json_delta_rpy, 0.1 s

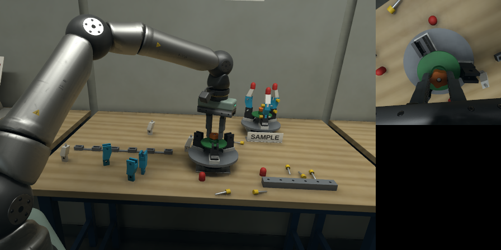R 635 43 113, 0 0 -100, -38 93 0, 29. Base. Camera 19 -498 465, 63 68 -37, 74 -67 3

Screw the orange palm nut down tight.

{"arm": {"rotation": {"roll": 0.0, "pitch": 0.0, "yaw": -0.1}, "grip": 0.36}}
